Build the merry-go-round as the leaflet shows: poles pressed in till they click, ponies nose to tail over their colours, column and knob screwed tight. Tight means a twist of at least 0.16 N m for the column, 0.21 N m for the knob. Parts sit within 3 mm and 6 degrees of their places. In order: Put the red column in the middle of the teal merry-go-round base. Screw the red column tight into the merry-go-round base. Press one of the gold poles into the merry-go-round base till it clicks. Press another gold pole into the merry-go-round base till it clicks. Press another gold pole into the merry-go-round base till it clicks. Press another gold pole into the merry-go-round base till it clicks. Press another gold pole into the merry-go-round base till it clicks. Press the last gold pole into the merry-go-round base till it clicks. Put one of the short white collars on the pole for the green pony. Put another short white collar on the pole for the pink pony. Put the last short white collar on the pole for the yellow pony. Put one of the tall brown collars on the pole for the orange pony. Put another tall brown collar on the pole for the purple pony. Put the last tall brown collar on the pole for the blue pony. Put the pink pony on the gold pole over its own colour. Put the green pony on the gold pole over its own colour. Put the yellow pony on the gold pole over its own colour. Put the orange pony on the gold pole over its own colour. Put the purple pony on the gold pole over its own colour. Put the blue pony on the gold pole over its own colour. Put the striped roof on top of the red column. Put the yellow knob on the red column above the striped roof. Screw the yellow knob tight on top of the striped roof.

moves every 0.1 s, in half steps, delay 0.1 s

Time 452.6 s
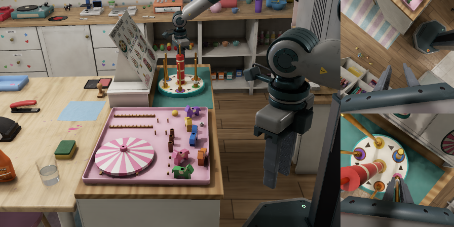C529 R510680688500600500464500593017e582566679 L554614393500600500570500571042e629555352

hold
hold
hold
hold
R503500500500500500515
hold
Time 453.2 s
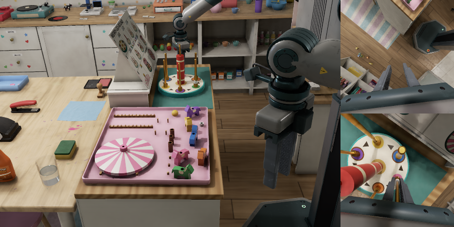C529 R510682688499600500464499593017e581567679 L554614393500600500570500571042e629555352

R501498499
hold
R501492499
R500470500
R500442500
R503406500
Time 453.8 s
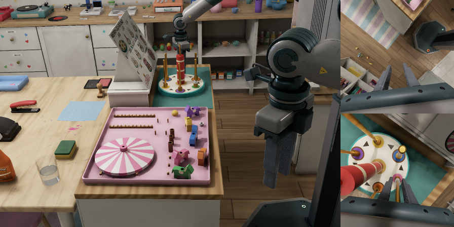C529 R510681688500600500464500593032e581567679 L554614393500600500570500571042e629555352

R504378499
R504362496
R503356494499500499503
R505354490
R503354480499502499495
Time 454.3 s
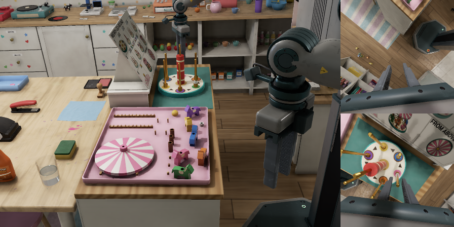C529 R510658687499600500464499593035e589557682 L555614393500600500570500571042e629555352

R506364456500506500500
R511382430500508500500
R517420399499510499500
R524458376499508499500
R528488361499508499500
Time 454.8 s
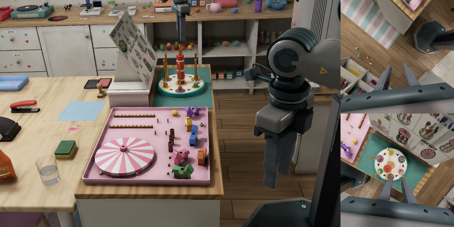C529 R512633677499600500468499595030e596551684 L555614393500600500570500571042e629555352

R530506354499508499500
R529522352499510499500
R527534354499510499500
R526544355499508499500
R524548356497508500500e438530484
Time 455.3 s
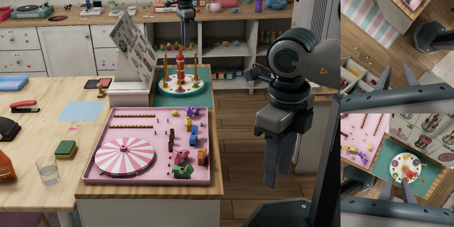C529 R516634649500600501474499597030e593553684 L555614392500600500570500571042e629555352

R523552358497508500500
R520552361499508501500
R518554362500508500500
R518558365500508500500
R521560362497508500500
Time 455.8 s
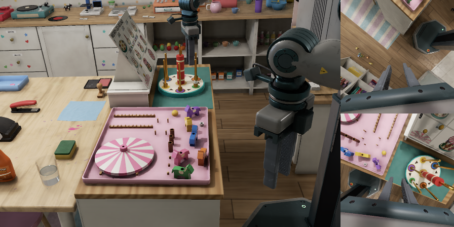C529 R520643623500600501479499598030e579560679 L555614392500600500570500571042e629555352

R524560362497508500500e408568443
R526556358497508500500e404570433
R526554358500508500500e402574425
R528556358500508500500e405580414
R528564366500508500500e415584410
